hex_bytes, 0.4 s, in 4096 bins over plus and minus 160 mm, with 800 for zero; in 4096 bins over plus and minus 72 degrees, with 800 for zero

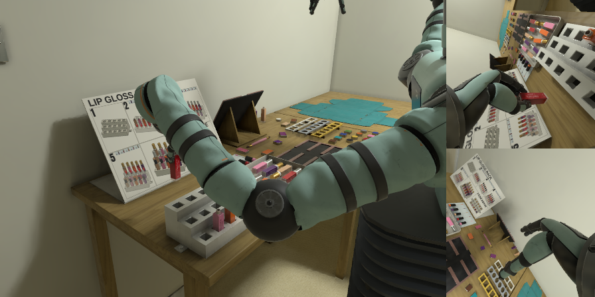R 341 -18 1167, 0 100 0, -92 0 40, 81, tips 13 -10 103, 18 89 104, 3 89 105. L -113 305 712, -35 91 24, -57 0 -82, 13, tips 13 -27 104, 18 -52 105, 4 -53 106. Base. Camera 466, 0 37 93, 100 0 0

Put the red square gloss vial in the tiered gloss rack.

8047FC7FE800800800000800800800800800800800800800B4E6A767F837811860FE4800800800800800800800800800800800800
